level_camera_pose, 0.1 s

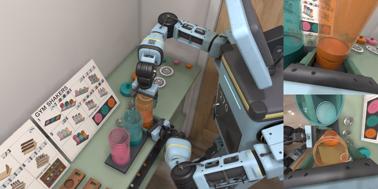R 14 929 800, 0 100 0, -90 0 43, 91. L 20 1074 794, -70 23 68, 70 0 72, 82. Base. Camera 1106, 0 74 68, 100 0 0
R504732450500600500410500543091 L505768448430523568570500572082 B500500500

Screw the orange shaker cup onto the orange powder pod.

R504734450500600500410500543080 L505769448430523568570500572072
